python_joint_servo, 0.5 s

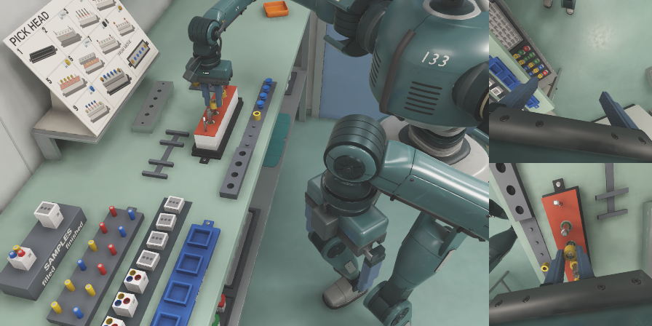R joints 91 86 -95 116 -92 86 -15, 361 -403 103, 0 0 -100, 71 -71 0, 21. L joints 99 46 -77 96 -81 109 -128, 466 229 265, 0 0 -100, 0 100 0, 110. Torso joints 428. Base. Camera 745 491 822, -33 -63 -70, -86 51 -6
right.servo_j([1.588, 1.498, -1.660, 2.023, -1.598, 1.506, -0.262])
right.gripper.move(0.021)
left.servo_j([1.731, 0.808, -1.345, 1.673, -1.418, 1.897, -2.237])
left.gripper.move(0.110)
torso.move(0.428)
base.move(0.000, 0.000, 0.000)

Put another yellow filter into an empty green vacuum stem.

right.servo_j([1.559, 1.492, -1.676, 2.015, -1.619, 1.466, -0.263])
right.gripper.move(0.011)
